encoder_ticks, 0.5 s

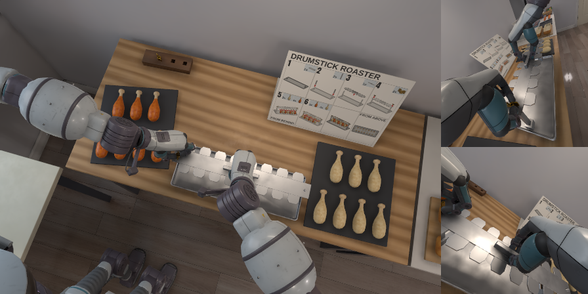R joints 83 77 -71 134 49 -67 55, 573 -291 178, 4 -3 -100, 99 13 4, 6, tips 21 45 152, 33 71 154, 10 71 154. L joints 113 38 -106 126 53 -46 59, 546 -80 160, -4 -13 -99, -68 73 -7, 2, tips 24 -42 133, 27 -71 135, 9 -56 78. Torso joints 506. Base. Camera 345 -316 1216, 26 11 -96, 40 -92 0
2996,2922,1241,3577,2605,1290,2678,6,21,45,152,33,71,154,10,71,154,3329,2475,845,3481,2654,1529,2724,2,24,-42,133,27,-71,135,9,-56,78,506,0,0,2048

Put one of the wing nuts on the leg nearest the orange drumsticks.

2985,2920,1233,3572,2588,1299,2683,0,24,68,143,31,60,150,8,58,148,3398,2457,770,3403,2988,1700,2267,0,25,-46,132,28,-67,132,9,-56,78,505,0,0,2048
